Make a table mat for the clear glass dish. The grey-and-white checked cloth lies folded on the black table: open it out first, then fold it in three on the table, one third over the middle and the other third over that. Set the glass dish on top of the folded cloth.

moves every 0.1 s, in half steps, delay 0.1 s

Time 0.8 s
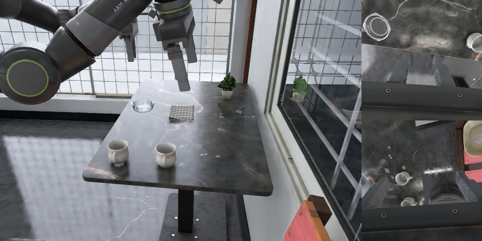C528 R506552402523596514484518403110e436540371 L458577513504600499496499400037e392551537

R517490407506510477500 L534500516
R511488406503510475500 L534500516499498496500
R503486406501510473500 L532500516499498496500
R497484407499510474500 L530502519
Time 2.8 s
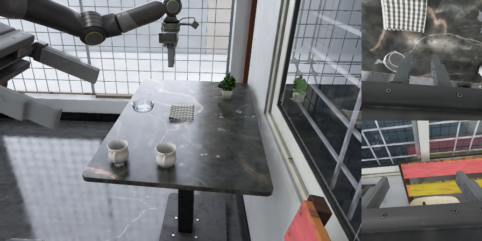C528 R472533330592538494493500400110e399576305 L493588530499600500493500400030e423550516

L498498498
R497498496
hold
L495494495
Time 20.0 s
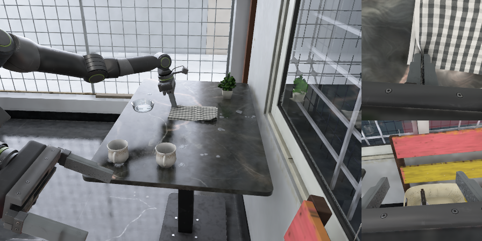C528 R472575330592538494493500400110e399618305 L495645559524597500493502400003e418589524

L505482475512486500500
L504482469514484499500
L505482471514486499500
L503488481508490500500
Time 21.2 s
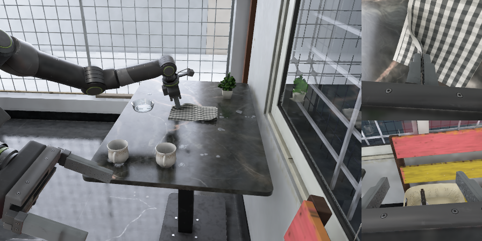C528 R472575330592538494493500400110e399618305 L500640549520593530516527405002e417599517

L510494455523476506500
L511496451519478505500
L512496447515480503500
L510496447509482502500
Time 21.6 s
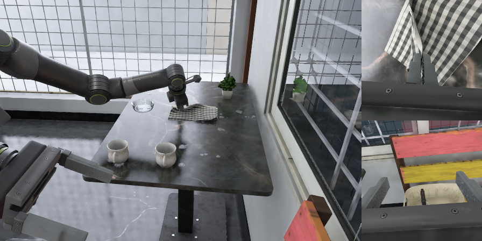C528 R472576330592538494493500400110e400618305 L503639538509586550532545417002e425603504

L512498445502484502500
L512498445500488500500
L510498443500494500500
L494498446498506500500
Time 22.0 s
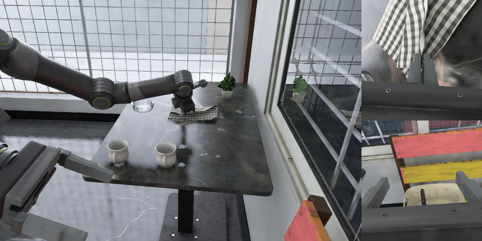C528 R472576330592538494493500400110e399618305 L506639526503585553541547422002e431602494

L478498449498518498500
L465500454491526498500
L460500459485528497500
L460500459483526497500
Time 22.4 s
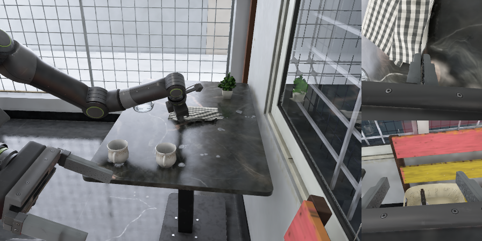C528 R472576330592538494493500400110e399618305 L501639515511587548529543415002e426610492

L461502456481524497500
L465504454479524498500
L466508451479526498500
L472510450481526497500
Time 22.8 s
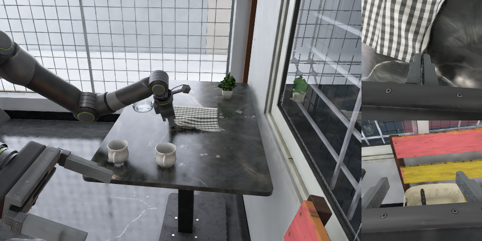C528 R472576330592538494493500400110e399618305 L493640505521592532513530405002e416617497

L481510451482522499500
L487510454482520501500
L490510459484520501500
L493506475
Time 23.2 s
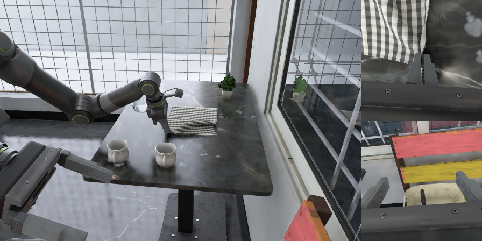C528 R472576330592538494493500400110e399618305 L490642496525595517498518402002e410620498

hold
hold
hold
hold
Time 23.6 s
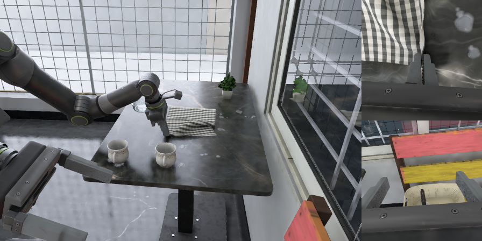C528 R472576330592538494493500400110e399618305 L489643493526596512494515401002e409621498

hold
L500500500
hold
hold
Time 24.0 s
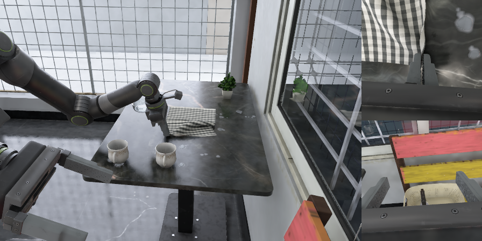C528 R472576330592538494493500400110e399618305 L489643493526596512494515401002e409621498

L498498500
hold
L498498500500502500517
hold
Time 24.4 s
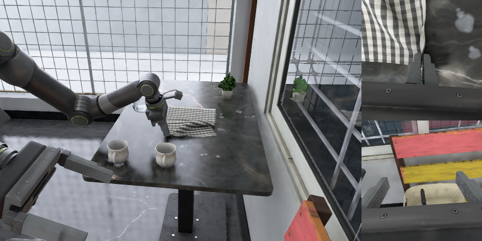C528 R472576330592538494493500400110e399618305 L489643493526596512493515401002e409621498

hold
hold
L500494500
L503470495498498498500
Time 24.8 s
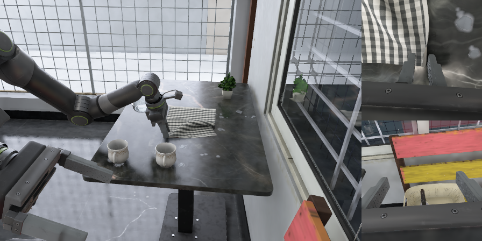C528 R472576330592538494493500400110e399618305 L489643493526596512493515401019e409621498

L511446492495496497500
L538444495495494497500
L564456502493490495500
L581470507491490494500
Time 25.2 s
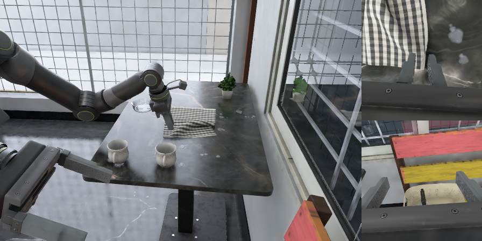C528 R472575330592538494493500400110e399618305 L496634492528596510497511401019e415616498

L588482512493490493500
L592492513493490493500
L592500511493492493500
L588508512493494493500
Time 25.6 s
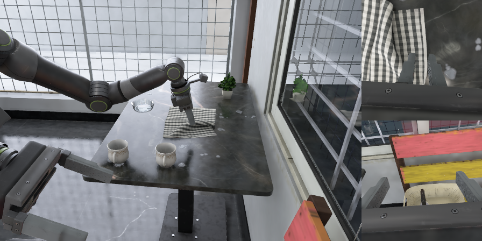C528 R472576330592538494493500400110e399618305 L516631495531595506505505400019e428605495

L581516511495494493500
L567524510497494494500
L552528506499496496500
L529520503
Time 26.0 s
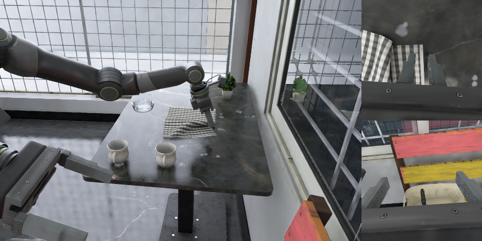C528 R472576330592538494493500400110e399618305 L533635497533594504510500400019e440591488

hold
L498500500500500498500
hold
hold
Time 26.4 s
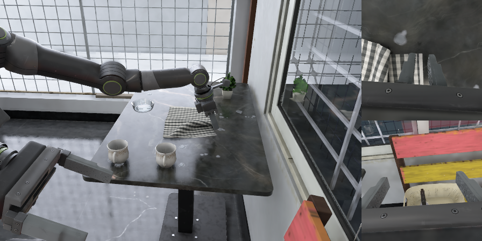C528 R472576330592538494493500400110e399618305 L536637497534594503510500400019e444585485

hold
L494498499
L493502503
L487514517
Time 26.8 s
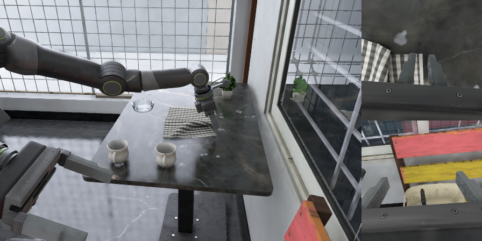C528 R472576330592538494493500400110e399618305 L536637497534594504510500400019e444585486

L482524524
L484526521
L490522512
L493520505
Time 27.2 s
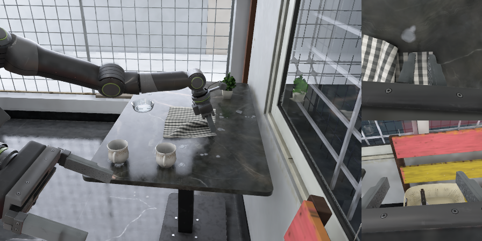C528 R472576330592538494493500400110e399618305 L533643502534594503510500400019e442587488

L494514499
hold
hold
hold
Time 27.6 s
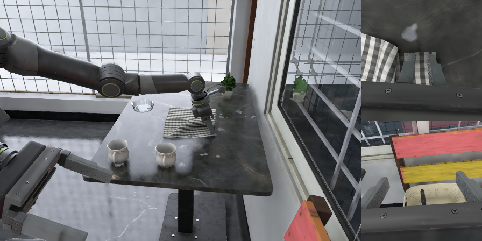C528 R472576330592538494493500400110e399618305 L533645502534594503510500400019e442588488

hold
L495500487500508500500
L495500472500518500500
L496500466500520500500
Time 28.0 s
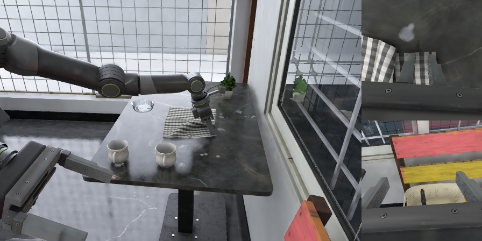C528 R472576330592538494493500400110e399618305 L533646500535594502506500400019e442588487

L496500466500520500500
L496500466500520500500
L496500466500520500500
L496500466500522500500
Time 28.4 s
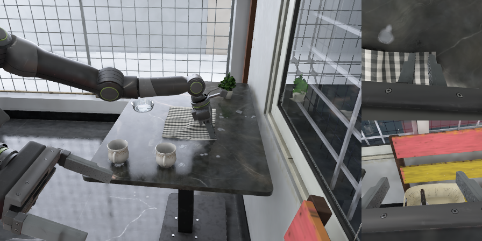C528 R472576330592538494493500400110e399618305 L533646493535594497490500400019e441590486

L496500468500520500500
L496500480500512500500
hold
hold
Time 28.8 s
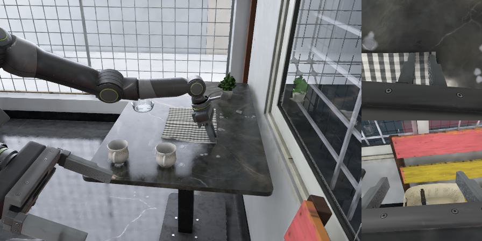C528 R472576330592538494493500400110e399618305 L533646488534594493479501402019e441591484

L496500499
L496496499500500500506
L494470501500498502500
L491442508
